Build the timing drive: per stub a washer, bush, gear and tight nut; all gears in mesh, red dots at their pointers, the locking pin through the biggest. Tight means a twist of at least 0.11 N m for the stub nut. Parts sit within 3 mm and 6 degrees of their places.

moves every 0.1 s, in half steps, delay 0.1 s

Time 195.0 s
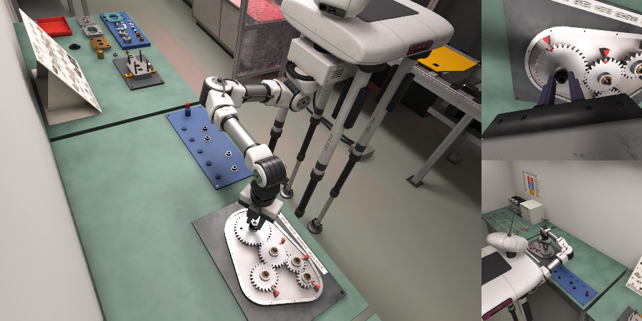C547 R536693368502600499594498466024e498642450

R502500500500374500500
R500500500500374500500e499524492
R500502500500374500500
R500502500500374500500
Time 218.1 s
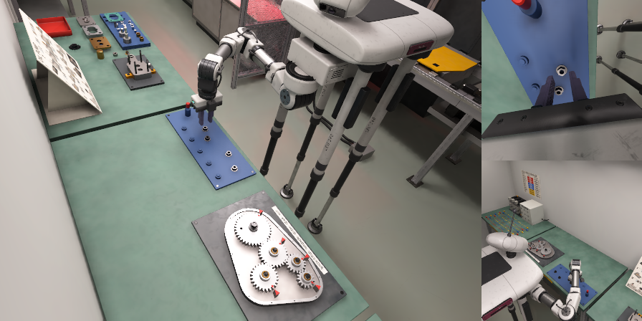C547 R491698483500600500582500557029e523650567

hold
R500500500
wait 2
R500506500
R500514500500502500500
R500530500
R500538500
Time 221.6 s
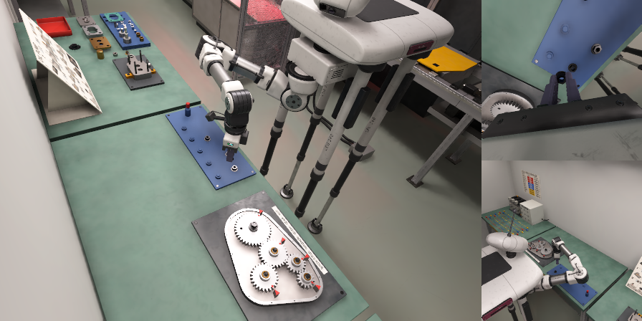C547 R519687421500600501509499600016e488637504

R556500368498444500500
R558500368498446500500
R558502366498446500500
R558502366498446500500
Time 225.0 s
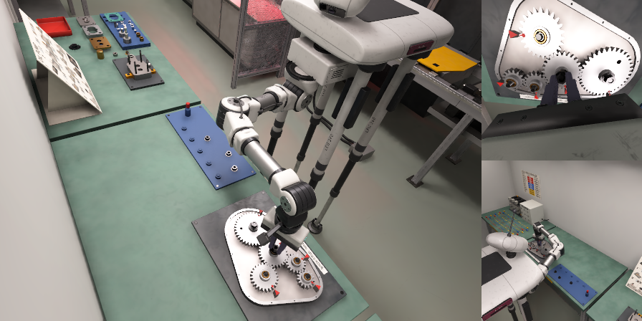C547 R550693349501600499419501559016e512644431

R500502500500628500500
R500502500500628500500
R498500500500628500500
R498500500500630500500
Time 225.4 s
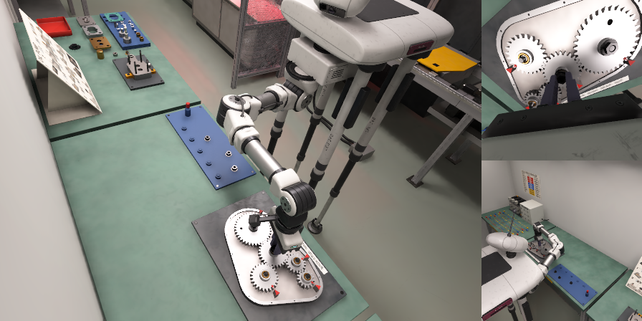C547 R550693349501600500493500600016e513641431

R498500500500630500500
R498500500500630500500
R498500500500630500500
R498500500500630500500
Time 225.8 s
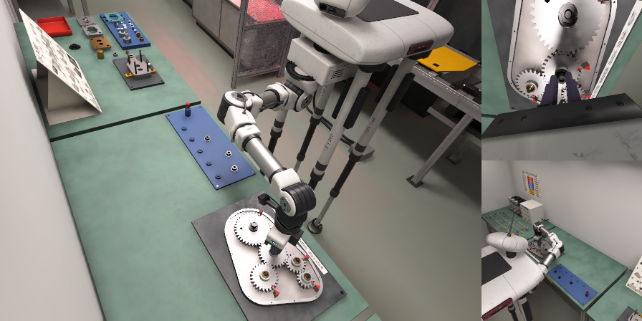C547 R550693349501600500573499568016e514638432

R498498500500630500500
R498498500500628500500
R498498500500628500500
R498498500500630502500e509470505
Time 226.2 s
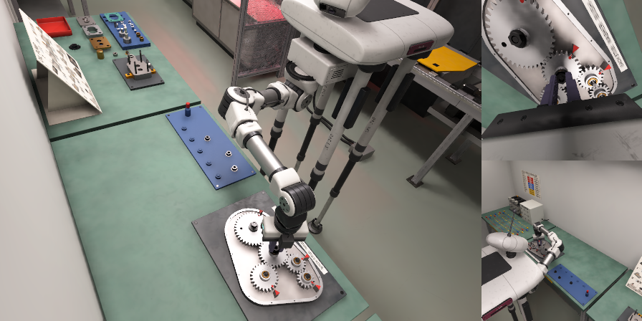C547 R551693349502600500599498486016e514635432

R498498500500630502500
R498498500500630500500e504488502
R498498500500630500500e500498500
R498498500500630500500e500498500
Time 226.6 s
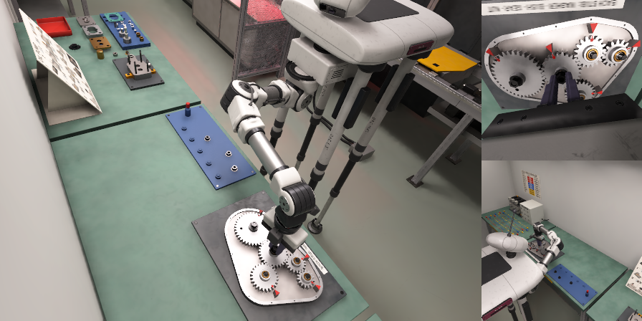C547 R551693349502600500560499420016e515631433

R498498500500628500500e498502502
R498498500500628500500
R498498500500630500500
R498498500500622500510
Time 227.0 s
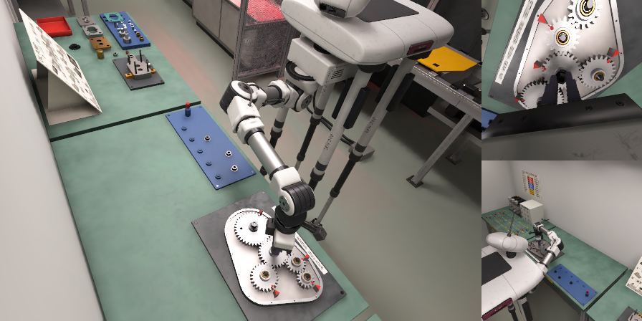C547 R551693349502600500465500406016e516630433

R498498500500580500508
R498498500500534500500
hold
hold
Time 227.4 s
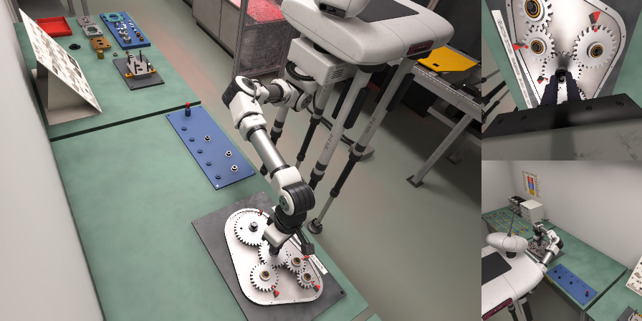C547 R550693349502600499426501433023e517628433

hold
R502498500500490500500
R500498500500450500500
R500498500500406500500
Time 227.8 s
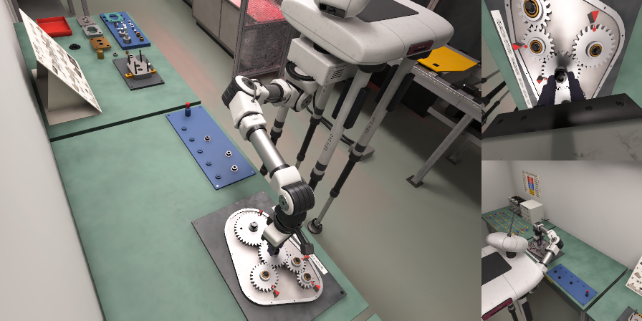C547 R550693349502600499429501429024e516628433

R500500500500380502500
R500500500500376502500
R500502500500374500500
R500500500502374500500
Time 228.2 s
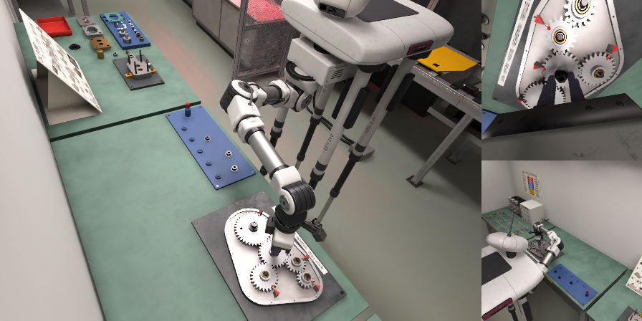C547 R550692349501600499491499400024e515632433

R500502500500374500500
R500500500500374500500
R500500500500374500500
R500500500500374500500
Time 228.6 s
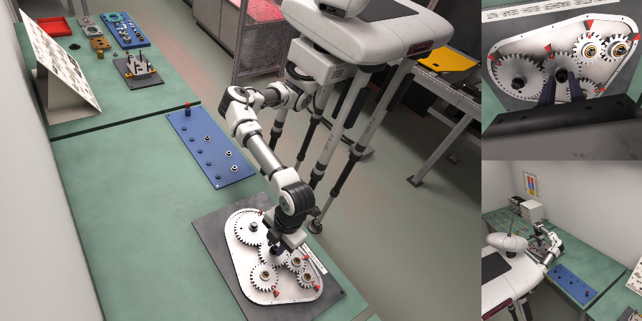C547 R550692349502600500578499437024e514637432

R502502500500374500500
R500500500500374500500
R500500500500374500500
R500500500500374500500
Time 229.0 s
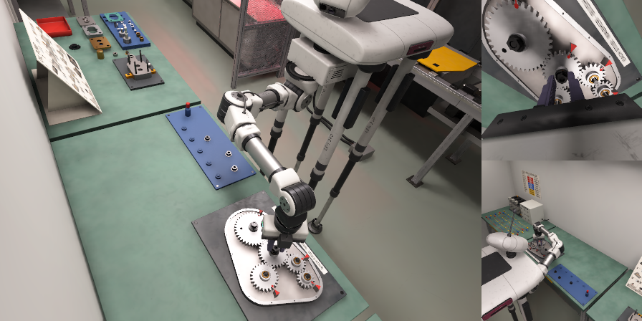C547 R550692349501600500600499509024e513640432

R500502500500374500500
R500500500500374500500
R500500500500374500500
R500500500500374500500
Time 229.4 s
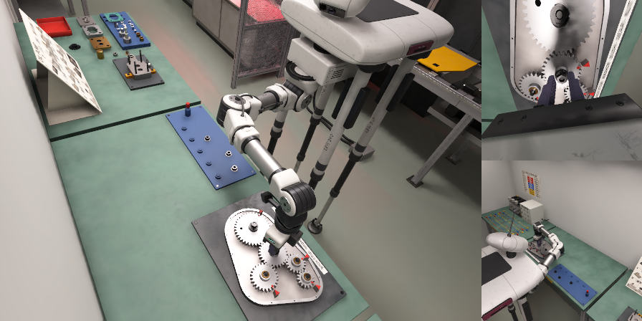C547 R550693349501600500548500588024e513643431

R502500500500374500500e498520496
R500500500500374500500
R500502500500372500500
R500500500500374500500
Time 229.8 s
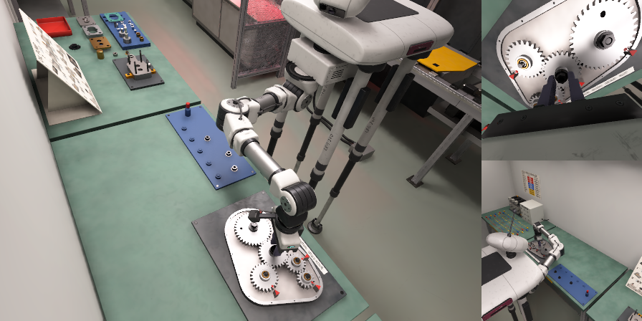C547 R550692349501600500474501597024e512646431

R500500500502374500500
R500500500502382500476
R500500500500422500500
R500500500500466500500
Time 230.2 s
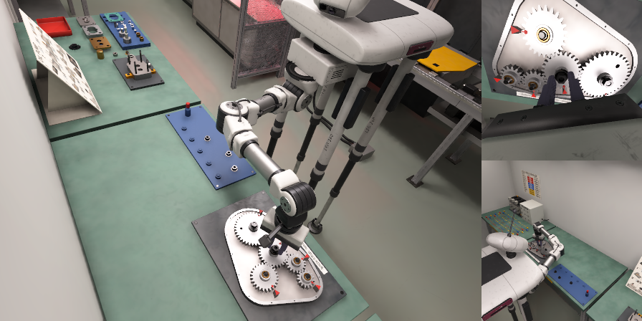C547 R550692349501600500410501544024e512648430

R500500500500494500500
hold
hold
hold
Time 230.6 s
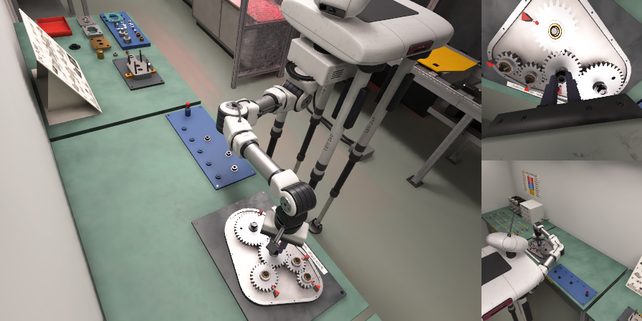C547 R550692349501600500405501530016e512648430

hold
R500500500500548500500
R500500500500598500500
R500500500500624500500
R500500500500626500500
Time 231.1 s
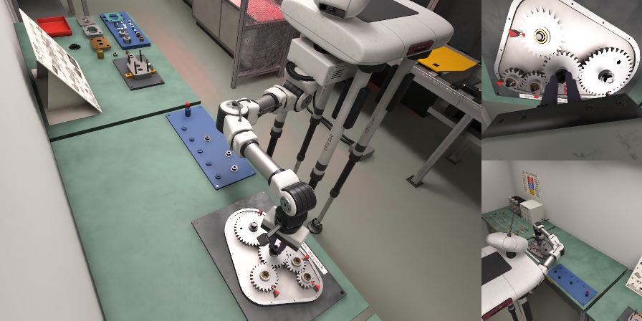C547 R550692349501600500433501574016e512647430

R500500500500626500500
R500500500500626500500
R500500500500626500500
R500500500500626500500
